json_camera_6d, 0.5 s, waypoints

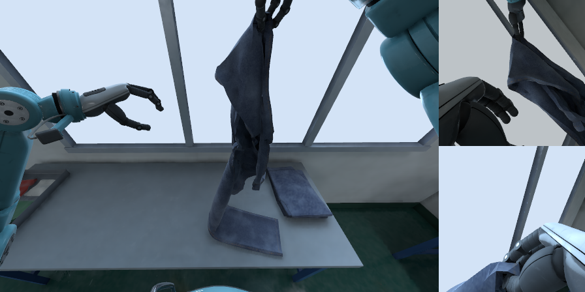R 107 -294 351, -10 32 94, 87 -43 24, 1, tips 13 41 122, 24 55 125, 5 58 126. L -180 -78 390, 57 36 73, -51 86 -2, 46, tips 15 -16 124, 21 -77 125, 4 -78 125. Base. Head 0 40. Camera 886, 0 -77 -64
{"right": {"position": [0.107, -0.294, 0.351], "rotation": [-0.484, -0.842, 0.237, 0.869, -0.432, 0.239], "gripper": 0.001, "thumb": [0.013, 0.041, 0.122], "index": [0.024, 0.055, 0.125], "middle": [0.005, 0.058, 0.126]}, "left": {"position": [-0.180, -0.078, 0.390], "rotation": [0.638, 0.362, -0.679, -0.513, 0.858, -0.024], "gripper": 0.046, "thumb": [0.015, -0.016, 0.124], "index": [0.021, -0.077, 0.125], "middle": [0.004, -0.078, 0.125]}, "base": [0.000, 0.000, 0.000], "head": [0.000, 0.698]}

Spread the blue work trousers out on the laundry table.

{"right": {"position": [0.107, -0.301, 0.345], "rotation": [-0.483, -0.843, 0.235, 0.870, -0.432, 0.239], "gripper": 0.000, "thumb": [0.018, 0.065, 0.112], "index": [0.020, 0.039, 0.118], "middle": [0.005, 0.046, 0.120]}, "left": {"position": [-0.180, -0.083, 0.384], "rotation": [0.638, 0.363, -0.679, -0.513, 0.858, -0.023], "gripper": 0.046, "thumb": [0.015, -0.016, 0.124], "index": [0.021, -0.077, 0.125], "middle": [0.004, -0.078, 0.125]}, "base": [0.000, 0.000, 0.000], "head": [0.000, 0.699]}
